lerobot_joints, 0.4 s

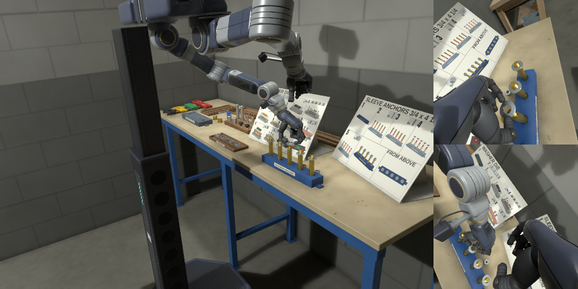R joints 88 95 -105 125 78 -39 11, 384 -250 315, 0 0 -100, 87 50 0, 22, tips 17 21 107, 17 73 108, 6 44 74, -10 40 66, -22 40 60. L joints -6 54 -88 64 50 -41 18, 412 -196 122, -10 -2 -100, -49 87 3, 16, tips 17 -25 107, 17 -67 108, 6 -44 68, -10 -41 60, -22 -40 54. Torso joints 808. Base. Camera -389 -1099 595, 43 83 -35, 87 -48 -8
{"right_j1.pos": 87.9, "right_j2.pos": 94.6, "right_j3.pos": -104.8, "right_j4.pos": 125.1, "right_j5.pos": 78.2, "right_j6.pos": -38.8, "right_j7.pos": 11.2, "right_grip.pos": 23, "right_thumb_x.pos": 17.0, "right_thumb_y.pos": 20.7, "right_thumb_z.pos": 106.5, "right_index_x.pos": 16.6, "right_index_y.pos": 72.6, "right_index_z.pos": 107.9, "right_middle_x.pos": 6.1, "right_middle_y.pos": 43.5, "right_middle_z.pos": 74.2, "right_ring_x.pos": -9.7, "right_ring_y.pos": 40.2, "right_ring_z.pos": 65.7, "right_little_x.pos": -21.7, "right_little_y.pos": 39.5, "right_little_z.pos": 59.5, "left_j1.pos": -6.1, "left_j2.pos": 53.7, "left_j3.pos": -88.4, "left_j4.pos": 64.4, "left_j5.pos": 50.5, "left_j6.pos": -40.7, "left_j7.pos": 18.4, "left_grip.pos": 16, "left_thumb_x.pos": 16.8, "left_thumb_y.pos": -25.3, "left_thumb_z.pos": 106.6, "left_index_x.pos": 17.2, "left_index_y.pos": -67.5, "left_index_z.pos": 107.7, "left_middle_x.pos": 6.1, "left_middle_y.pos": -44.3, "left_middle_z.pos": 67.6, "left_ring_x.pos": -9.6, "left_ring_y.pos": -41.1, "left_ring_z.pos": 60.2, "left_little_x.pos": -21.8, "left_little_y.pos": -40.1, "left_little_z.pos": 54.3, "t1.pos": 808.4, "forward.pos": 0.0, "left.pos": 0.0, "turn_left.pos": 0.0}

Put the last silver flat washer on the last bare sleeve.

{"right_j1.pos": 87.9, "right_j2.pos": 94.6, "right_j3.pos": -104.8, "right_j4.pos": 125.1, "right_j5.pos": 78.2, "right_j6.pos": -38.8, "right_j7.pos": 11.2, "right_grip.pos": 23, "right_thumb_x.pos": 17.0, "right_thumb_y.pos": 20.6, "right_thumb_z.pos": 106.5, "right_index_x.pos": 16.5, "right_index_y.pos": 71.8, "right_index_z.pos": 107.9, "right_middle_x.pos": 6.1, "right_middle_y.pos": 43.5, "right_middle_z.pos": 74.3, "right_ring_x.pos": -9.7, "right_ring_y.pos": 40.3, "right_ring_z.pos": 65.7, "right_little_x.pos": -20.8, "right_little_y.pos": 39.1, "right_little_z.pos": 59.9, "left_j1.pos": -6.4, "left_j2.pos": 53.2, "left_j3.pos": -88.3, "left_j4.pos": 63.5, "left_j5.pos": 49.9, "left_j6.pos": -40.2, "left_j7.pos": 18.8, "left_grip.pos": 14, "left_thumb_x.pos": 17.0, "left_thumb_y.pos": -26.5, "left_thumb_z.pos": 105.4, "left_index_x.pos": 17.2, "left_index_y.pos": -64.4, "left_index_z.pos": 106.6, "left_middle_x.pos": 6.1, "left_middle_y.pos": -43.9, "left_middle_z.pos": 67.2, "left_ring_x.pos": -9.7, "left_ring_y.pos": -41.1, "left_ring_z.pos": 60.3, "left_little_x.pos": -21.6, "left_little_y.pos": -40.6, "left_little_z.pos": 53.8, "t1.pos": 808.4, "forward.pos": -0.1, "left.pos": 0.0, "turn_left.pos": 0.0}
